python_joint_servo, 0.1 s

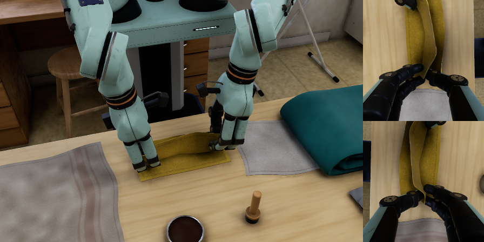R joints -5 53 -8 69 -22 69 -18, 721 -187 37, -1 19 -98, 100 1 -1, 0, tips 0 -8 175, 15 9 177, -15 8 176. L joints 3 68 42 64 -75 82 19, 715 -14 38, 0 -19 -98, -100 0 0, 0, tips 0 9 175, 15 -8 176, -15 -7 175. Torso joints 497. Camera 1260 -251 630, -72 19 -67, 27 96 0
right.servo_j([-0.082, 0.924, -0.138, 1.209, -0.389, 1.202, -0.306])
right.gripper.move(0.000)
right.move_thumb(0.000, -0.008, 0.175)
right.move_index(0.015, 0.009, 0.177)
right.move_middle(-0.015, 0.008, 0.176)
left.servo_j([0.056, 1.187, 0.741, 1.113, -1.312, 1.432, 0.333])
left.gripper.move(0.000)
left.move_thumb(0.000, 0.009, 0.175)
left.move_index(0.015, -0.008, 0.176)
left.move_middle(-0.015, -0.007, 0.175)
torso.move(0.497)

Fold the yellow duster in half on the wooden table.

right.servo_j([-0.078, 0.934, -0.136, 1.203, -0.385, 1.188, -0.304])
right.move_thumb(0.000, -0.007, 0.175)
right.move_index(0.015, 0.006, 0.175)
right.move_middle(-0.015, 0.007, 0.176)
left.servo_j([0.056, 1.198, 0.737, 1.105, -1.313, 1.419, 0.335])
left.move_thumb(0.000, 0.007, 0.174)
left.move_index(0.015, -0.006, 0.175)
left.move_middle(-0.015, -0.006, 0.175)
